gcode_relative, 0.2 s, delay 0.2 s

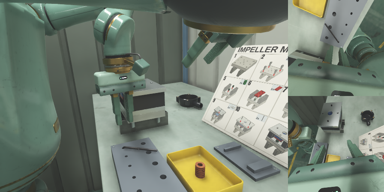R 510 -118 248, -23 67 -71, 95 32 0, 70. L 325 -73 116, 0 0 -100, -99 -16 0, 19. Base. Camera 265 -479 287, 26 92 -27, 95 -29 -7

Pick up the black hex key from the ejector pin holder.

T2 G91 G1 X-0.3 Y-1.9 Z-7.8 A0.1 B0.0 C6.7 S18.9
